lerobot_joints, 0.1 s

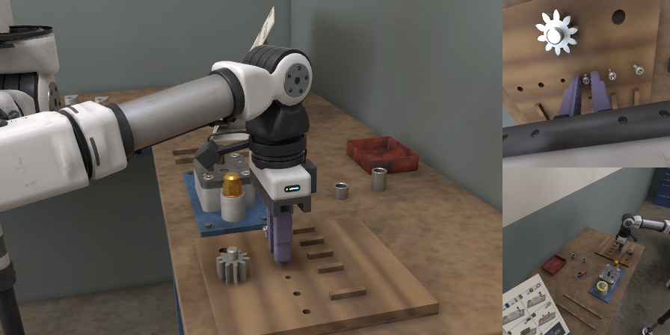R joints 98 92 -81 122 -84 96 -155, 568 -243 38, 0 0 -100, 0 100 0, 15. Torso joints 480. Base. Camera 400 -822 383, 21 91 -36, 97 -24 -3
{"j1.pos": 97.5, "j2.pos": 92.1, "j3.pos": -81.3, "j4.pos": 121.8, "j5.pos": -83.7, "j6.pos": 96.0, "j7.pos": -155.3, "grip.pos": 13, "t1.pos": 479.8, "forward.pos": 0.0, "left.pos": 0.0, "turn_left.pos": 0.0}

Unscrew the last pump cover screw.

{"j1.pos": 97.5, "j2.pos": 92.6, "j3.pos": -80.5, "j4.pos": 121.6, "j5.pos": -82.9, "j6.pos": 96.4, "j7.pos": -155.3, "grip.pos": 23, "t1.pos": 479.8, "forward.pos": 0.1, "left.pos": 0.0, "turn_left.pos": 0.0}
